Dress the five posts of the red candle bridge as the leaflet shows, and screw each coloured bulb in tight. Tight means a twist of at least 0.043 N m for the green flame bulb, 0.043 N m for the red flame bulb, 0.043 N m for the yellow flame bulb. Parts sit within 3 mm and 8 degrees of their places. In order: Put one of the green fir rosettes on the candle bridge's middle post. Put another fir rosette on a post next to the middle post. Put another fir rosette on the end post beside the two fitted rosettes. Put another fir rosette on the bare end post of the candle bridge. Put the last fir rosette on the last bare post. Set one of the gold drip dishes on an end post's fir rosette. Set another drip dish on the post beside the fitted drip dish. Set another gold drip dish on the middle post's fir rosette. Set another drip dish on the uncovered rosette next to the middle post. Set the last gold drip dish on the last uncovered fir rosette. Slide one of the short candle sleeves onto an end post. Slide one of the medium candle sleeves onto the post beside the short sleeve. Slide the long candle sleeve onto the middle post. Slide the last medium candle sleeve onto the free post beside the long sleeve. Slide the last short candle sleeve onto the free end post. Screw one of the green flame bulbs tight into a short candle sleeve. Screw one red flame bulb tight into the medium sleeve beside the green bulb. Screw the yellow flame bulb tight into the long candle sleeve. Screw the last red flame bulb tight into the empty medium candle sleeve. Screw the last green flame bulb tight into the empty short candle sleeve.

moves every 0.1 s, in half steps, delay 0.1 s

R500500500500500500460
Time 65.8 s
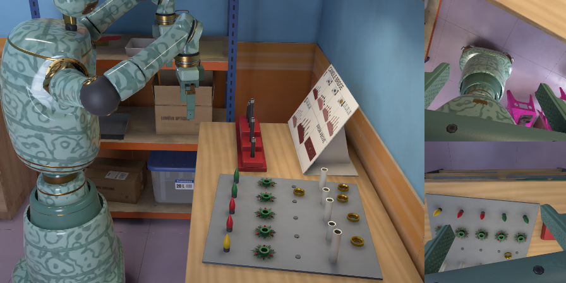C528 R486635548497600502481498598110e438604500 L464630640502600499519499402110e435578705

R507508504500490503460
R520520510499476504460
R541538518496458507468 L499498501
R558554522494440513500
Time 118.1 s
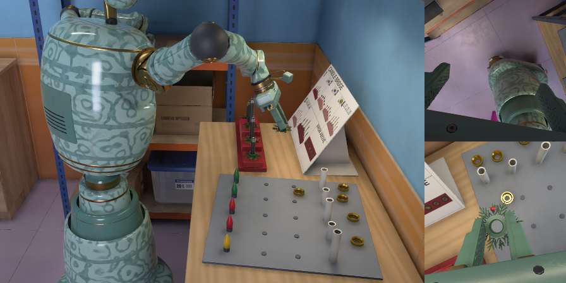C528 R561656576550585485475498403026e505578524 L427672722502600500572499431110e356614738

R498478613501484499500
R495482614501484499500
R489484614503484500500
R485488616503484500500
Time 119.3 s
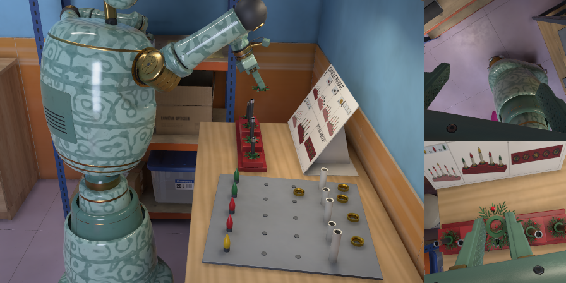C528 R548654648551586501507497400026e531575582 L427672723502600500572499431110e356614738

R474548592501486499500e529570582
R481558569503490500500e523570564
R488560543503494500500e514552545
R495550520e509538526
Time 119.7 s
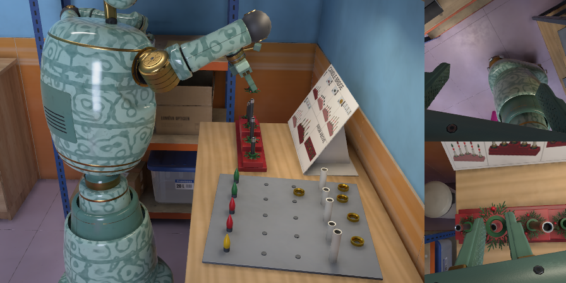C528 R544666663551586505514498401026e536588596 L427672723502600500572499431110e356614737

R498536509e504522517
R499518501501498499500
hold
hold
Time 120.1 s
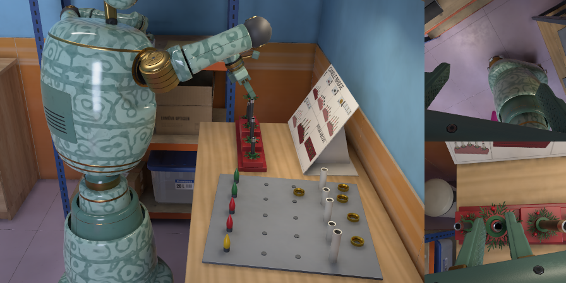C528 R544670665552585506515499401026e536591598 L427672723502600500572499431110e356614738

R500500500
R500502500
R499514499
R499528499
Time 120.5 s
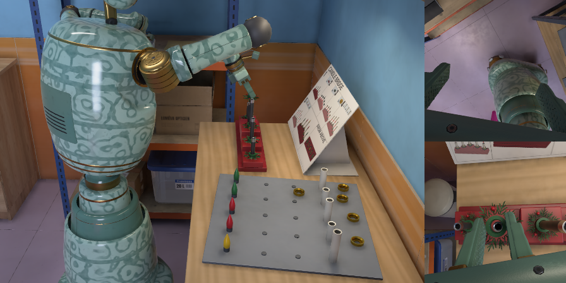C528 R544672665552585506515499401026e536591598 L427672723502600500572499431110e356614737

R499542499
R500550500e506530511
R499562499e510546509
R499570499e511560512
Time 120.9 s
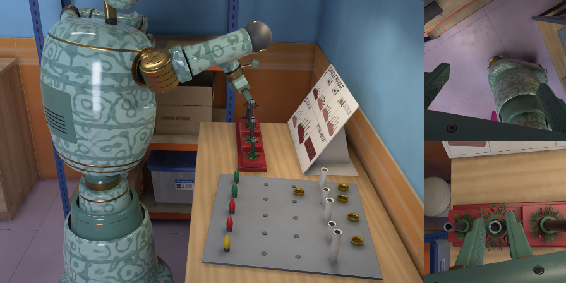C528 R544683664552585506515498401026e538598601 L427672723502600500572499431110e356614738

R500562497e508552510
R500538497e504532504
R500514497e503510497
hold
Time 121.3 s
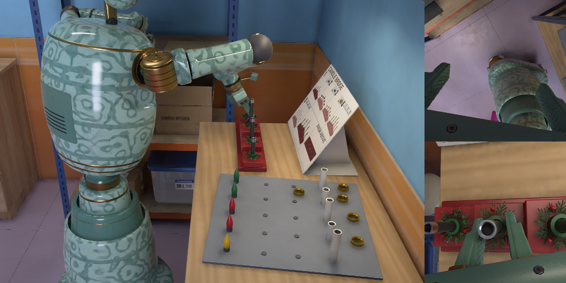C528 R544692664552585507515499401026e539605602 L427672723502600500572499431110e356614737

hold
hold
R500502500500488500500
R499506501500478500500
R499510501500474500500e505504486
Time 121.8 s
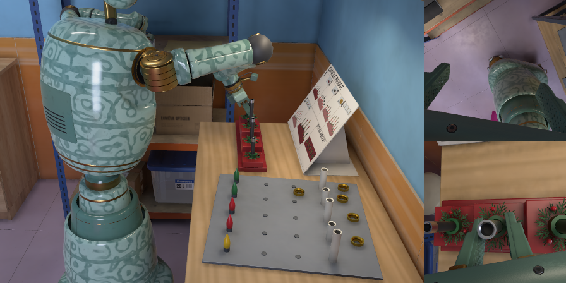C528 R544692665551585510520499402026e539606600 L427672723502600500572499431110e356614737

R500514500500476500500e502500491
R500514500500480500500e502500491
R500512500500486500500e501500496
R500510500e500498500
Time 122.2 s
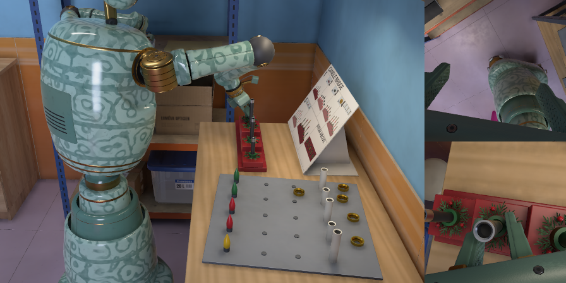C528 R544695665549586517536498407026e540606598 L427672723502600500572499431110e356614737

R500506500500498500500
R500504500
hold
hold
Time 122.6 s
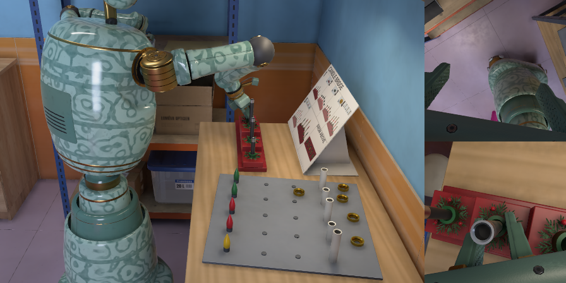C528 R544696665548586518538498407026e540606599 L427672723502600500572499431110e356614737

R499498499
R499498499500500500514
R499498499500500500512
hold
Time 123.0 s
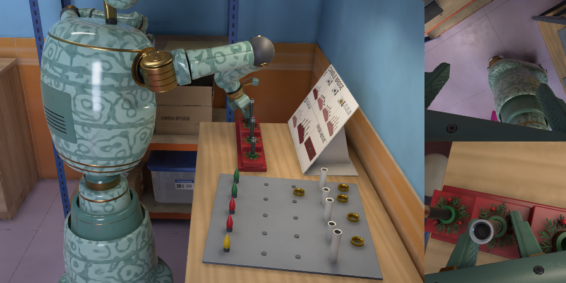C528 R544696665548586518538498407038e540606599 L427672723502600500572499431110e356614737

hold
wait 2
R500478500
R500452500
R500424500
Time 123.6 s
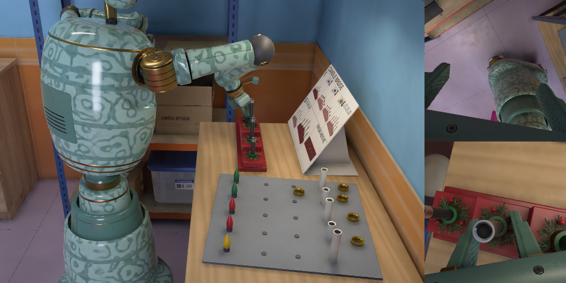C528 R544692665548586518538498407038e539603598 L427672723502600500572499431110e356614737

R499404499e494446473
R500392500e490440469
R503390497e487442470
R508398485499504499500e489450461
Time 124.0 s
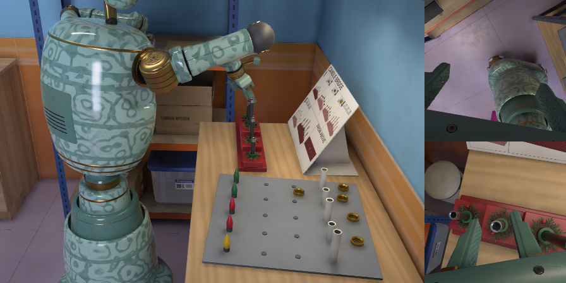C528 R544670665549585519538499407038e537591591 L427672723502600500572499431110e356614738

R514416467499506499500e492460449
R528454436500512500500e498480434
R542490409500518500500e505504413
R547510397499522501500e506520409
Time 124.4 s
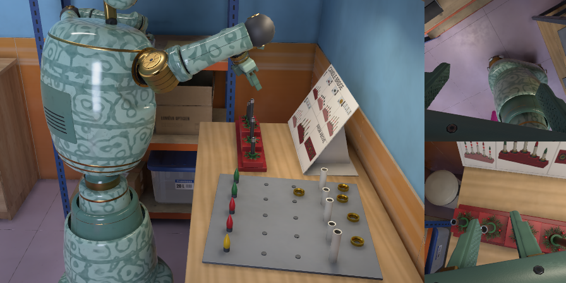C528 R549659653550585515530499405038e537586577 L427672723502600500572498431110e356614737

R545516396499522501515e503530406
R545516396499522499500e499540405
R545516396499522499500
R545518393499522499500
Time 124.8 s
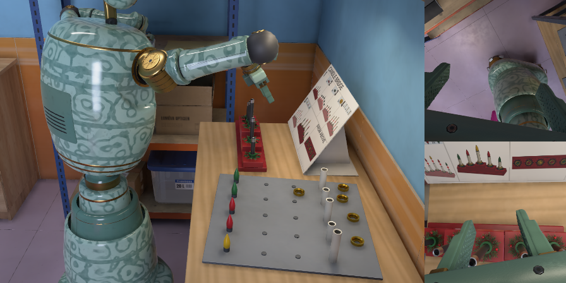C528 R559663631551585507515499401053e536594556 L427672723502600500572498431110e356614737

R544520394499522499500
R544520391499522499500
R544520391500522500500
R544520391499522501500
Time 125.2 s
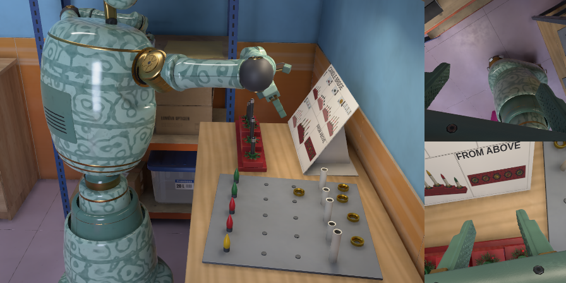C528 R568667608552586499500499400053e530609536 L427672723502600500572498431110e356614737

R545522393497522500500
R544524391499522499500e447592442
R542524393499522499500
R542524390497522497500
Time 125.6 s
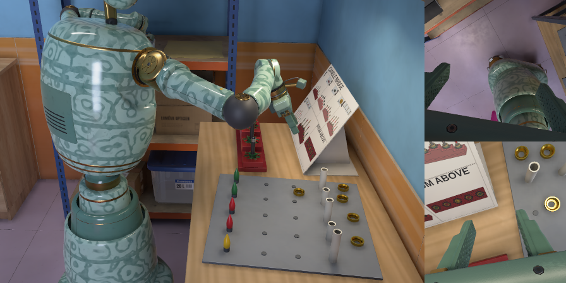C528 R576672586551586492485499401053e519628524 L427672723502600500572498431110e356614737

R542524393499522499500
R541526392499522499500
R540524393499520499500
R540524393499520499500
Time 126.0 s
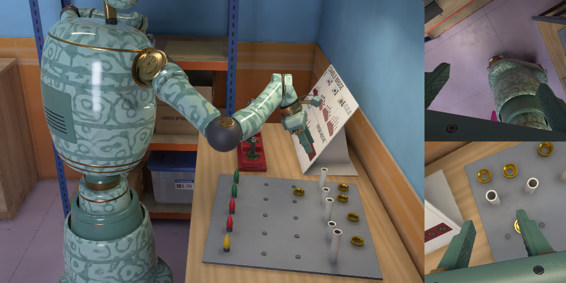C528 R584677564549586484471499404053e509640519 L427672723502600500572499431110e356614737

R541526392497522500500
R541528392497522500500
R540528393499522499500
R540528393499522499500
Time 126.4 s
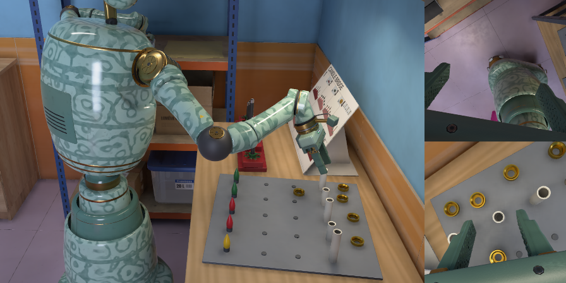C528 R592682544546586478458498409053e506644518 L427672723502600500572499431110e356614737

R538528392499522499500
R538528392499520499500
R535530392499520499500
R534532396497520497500
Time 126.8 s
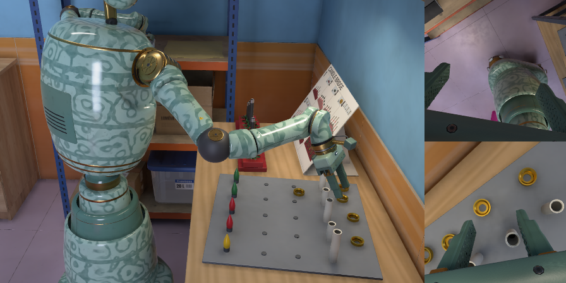C528 R600689519541586470444499417053e506645519 L427672722502600500572499431110e356614737

R533534400497520497500
R528534415499516499500
R522532431499514499500
R514528454
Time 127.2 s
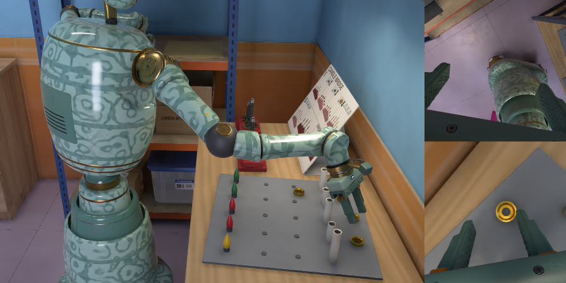C528 R606697501537586465434498425053e512643522 L427672722502600500572499431110e356614737

R508522473499504499500
R502512486499502499500
hold
hold
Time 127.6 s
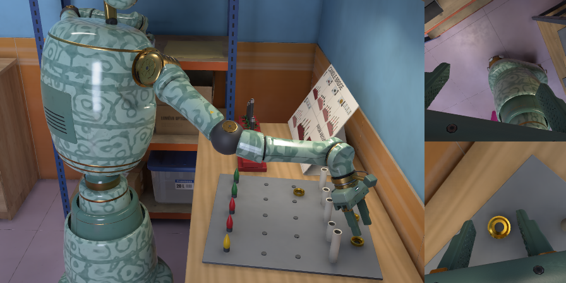C528 R607700498537586464433498426053e514642524 L427672723502600500572499431110e356614738

hold
R499516501
R497532503
R497540503
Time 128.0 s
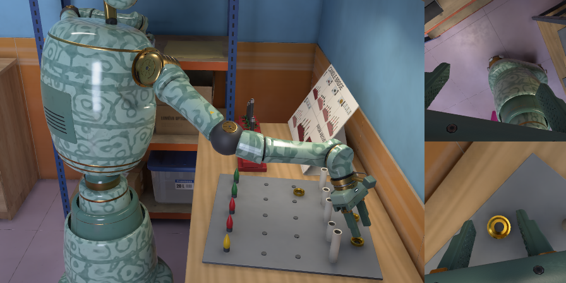C528 R607703498537586464433498426053e514643524 L427672723502600500572499431110e356614738

R499540501
R497534500
R497524500
R500512500
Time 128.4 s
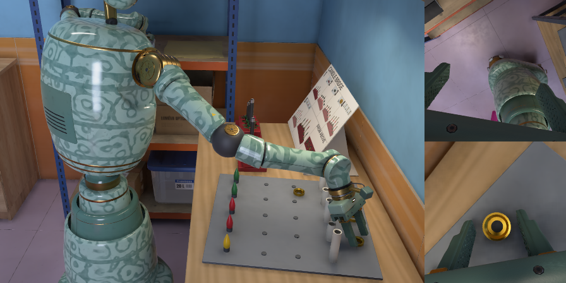C528 R606710498537586464433498426053e515646526 L427672722502600500572499431110e356614738

R500502500
hold
hold
R500500500500502500478
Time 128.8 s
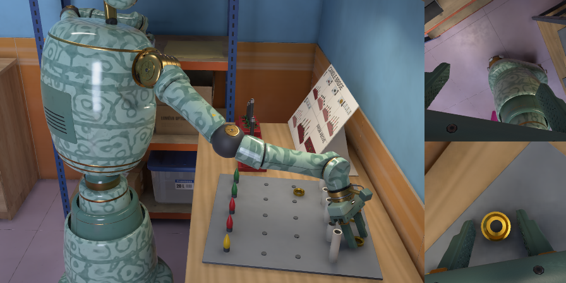C528 R606711499537585464433498426053e515646526 L427672723502600500572499431110e356614738

hold
hold
hold
hold
R500498500500500500493
R500498500500500500504
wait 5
Re495522509
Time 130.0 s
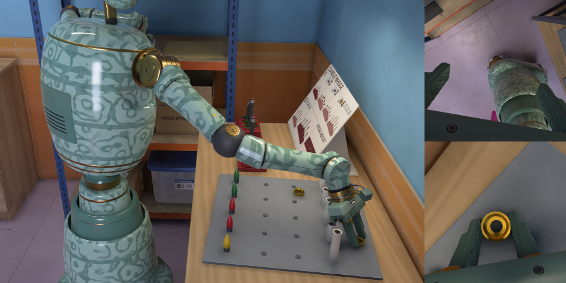C528 R607711499537585464432498427035e515646527 L427672723502600500572499431110e356614738

Re494538519
R499500499e494538522
R499482499e496518510
R497462500e491502495
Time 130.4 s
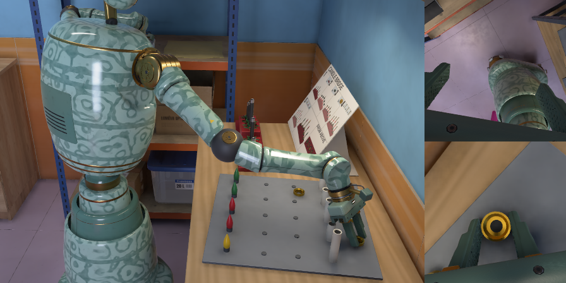C528 R607711499537586464432498426035e515652530 L427672723502600500572499431110e356614738

R492438517499498499500e486498482
R488426540500494500500
R482428568500490500500
R478440585501488501500
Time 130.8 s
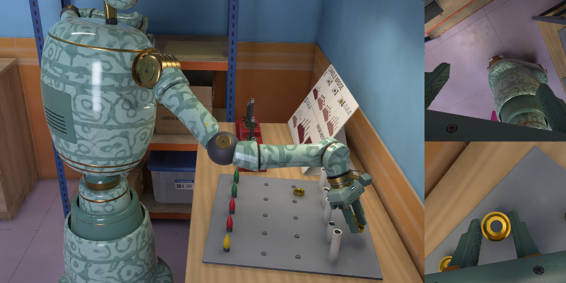C528 R605697504539585464434498425035e510653526 L427672722502600500572499431110e356614738

R475450596500488503500
R477456600500488503500
R477460603501486501500
R476462605501486501500
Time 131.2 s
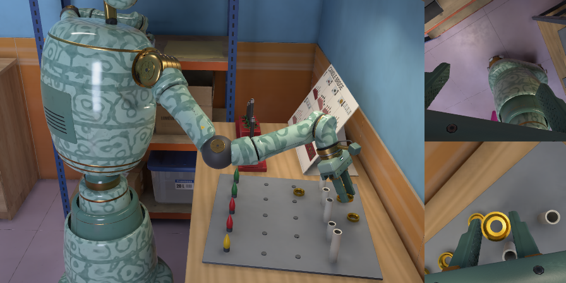C528 R600686524542585467441498419035e508655526 L427672723502600500572499431110e356614738

R473466605501486501500
R470466608501486501500e516494509
R470468608501486501500e522488512
R472468606501486501500
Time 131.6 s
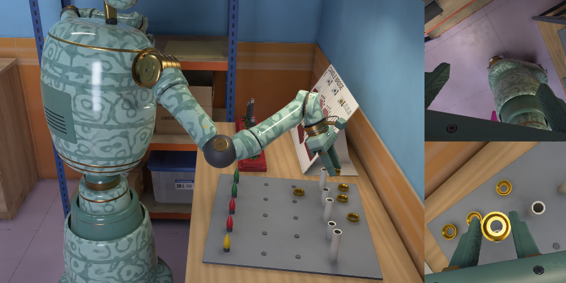C528 R595679547545585472450498414035e511654528 L427672723502600500572499431110e356614738

R470470608501484501500
R468474608501484501500
R468476608503484503500
R465476608503484503500e546436517
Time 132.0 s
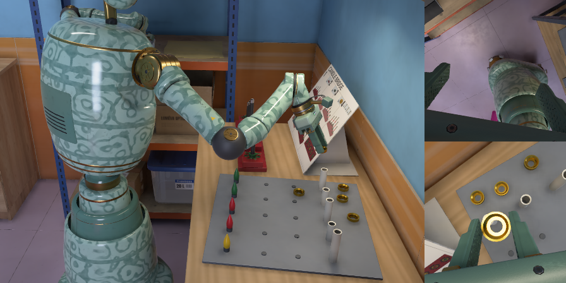C528 R589673569548585477459498409035e519644529 L427672723502600500572499431110e356614738

R464480602501486501500e547430523
R467484594501488501500e543448533
R467486591503488503500e537494549
R464488597503486503500e532534566
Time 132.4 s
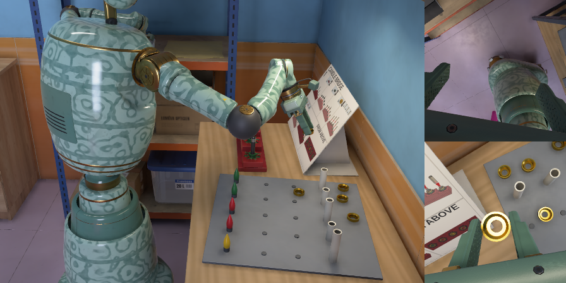C528 R583669590549585481468497405035e528635536 L427672723502600500572499431110e356614738

R462486605501484501500e533542583
R460484607500484500500e533526586
R458486607500486500500e534500582
R456490606501486499500e531484576
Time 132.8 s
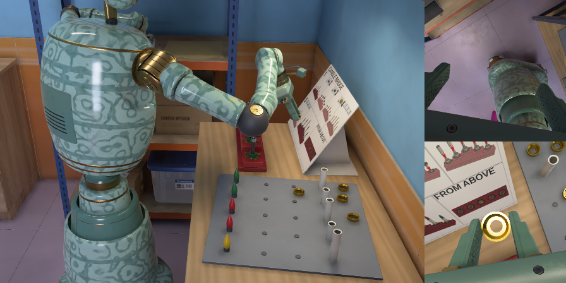C528 R575666612550585487478498402035e535640554 L427672723502600500572499431110e356614738

R456492606503484500500e528474576
R455494604501484501500e524470578
R453496603501486501500e519476584
R452500602501486501500e510484587
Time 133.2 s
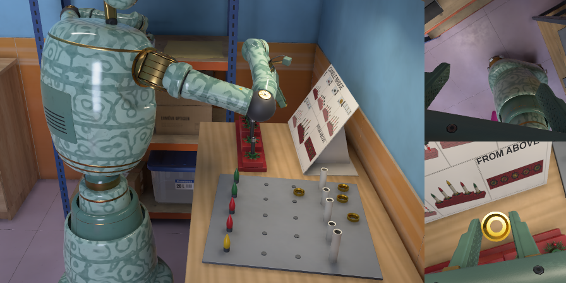C528 R566664635552585492489498401035e541635571 L427672723502600500572499431110e356614738

R452504602501484501500e503490589
R452506602501484501500
R452510599501486501500
R450512598500486500500
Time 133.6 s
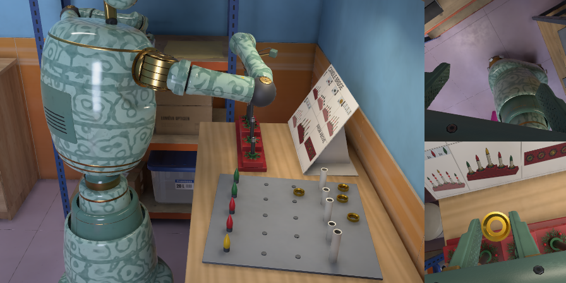C528 R557665657552585498500498400035e540634591 L427672723502600500572499431110e356614738

R453520595501486499500
R457534593503486500500
R462548581501488501500
R472556558501490501500
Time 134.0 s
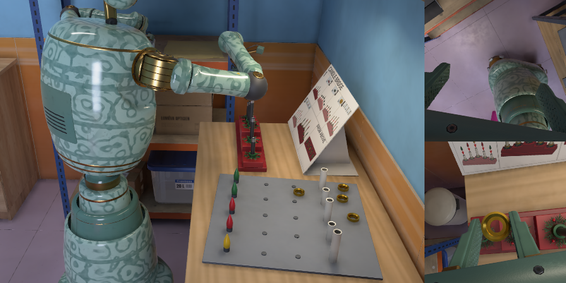C528 R547671677552585503509497400035e534639608 L427672723502600500572499431110e356614738

R483554533503494500500e473546521
R492544515
R497530503
R499516499
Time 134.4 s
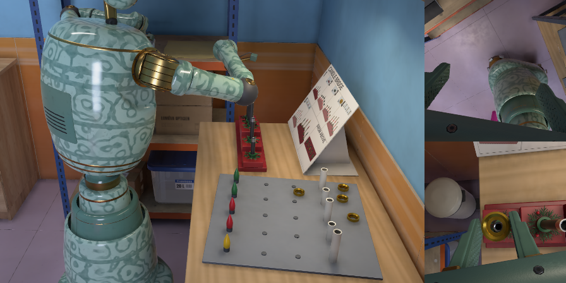C528 R544680684552585505513498401035e530646611 L427672723502600500572499431110e356614738

hold
hold
hold
R500504497
R500508497
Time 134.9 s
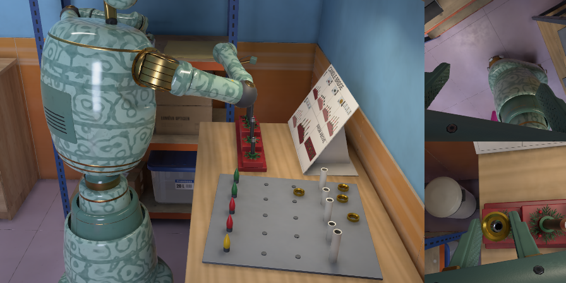C528 R544682684552585505513498401035e530646611 L427672723502600500572499431110e356614738

R499514499
R499522499
R499534499
R499544499
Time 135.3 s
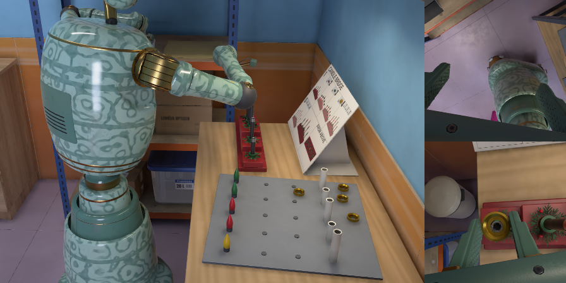C528 R544686684552585505513498401035e529649610 L427672723502600500572499431110e356614738

R499552499
R500552500
R499542499
R499526499
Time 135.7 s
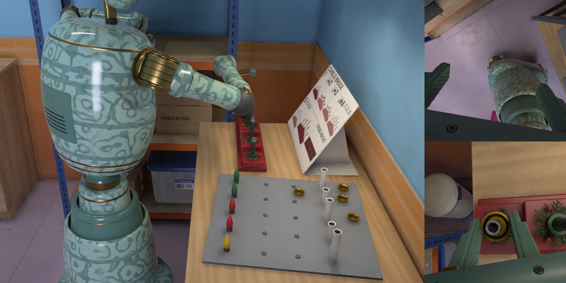C528 R544697684552585505513498401035e527653609 L427672723502600500572499431110e356614738

R501512499
hold
R499500499
hold
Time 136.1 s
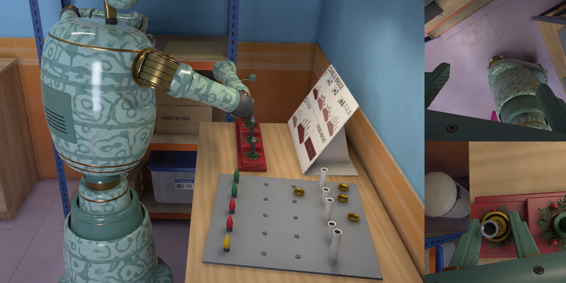C528 R544699684552585505513498401035e527654609 L427672723502600500572499431110e356614738

R500498500500500500515
R500498500500500500510
hold
hold
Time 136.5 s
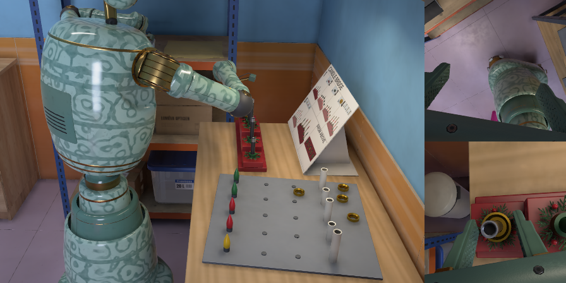C528 R544699684552585505513498401045e527654609 L427672723502600500572499431110e356614738

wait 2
R499476499
R499450499
R501420496
R504404490
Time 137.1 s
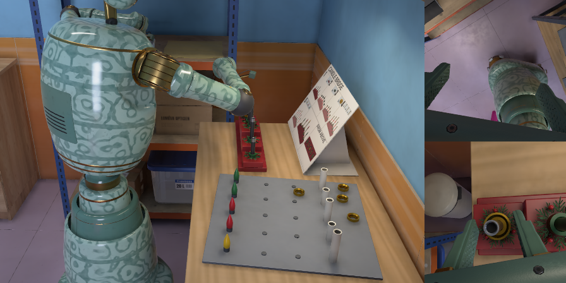C528 R544693684552585505513498401045e528650609 L427672723502600500572499431110e356614738

R509396475499504501500
R515398457499508504500
R523412435499510504500e546420455
R531430418499514504500e546420434
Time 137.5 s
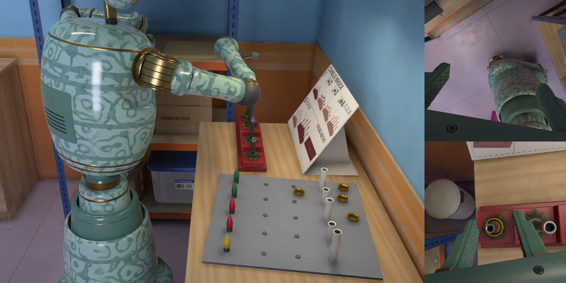C528 R546671677551586504510499400045e536637604 L427672723502600500572499431110e356614738

R537456402497516506500
R540474393498518509500
R539486390498518509500
R542490390499518507500
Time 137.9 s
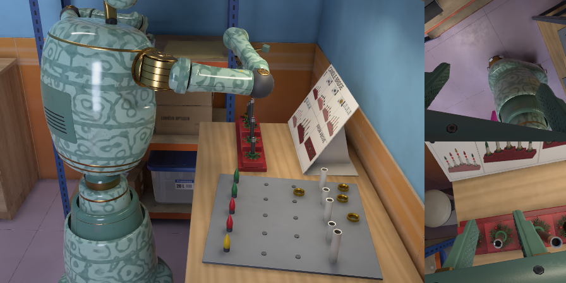C528 R554663657548588498499499400045e542628585 L427672723502600500572498431110e356614737

R547492391499518507500
R549494394499518507500
R552494397499518507500
R554496395499518507500e484498413
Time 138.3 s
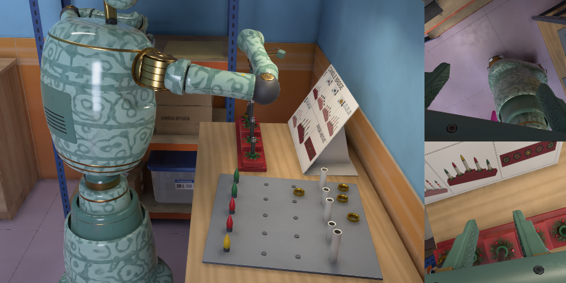C528 R563661634543590493486498401045e541626564 L427672723502600500572498431110e356614737

R555496396502518507500e480496418
R558498399502518507500
R561500405500518506500
R564502407500518506500
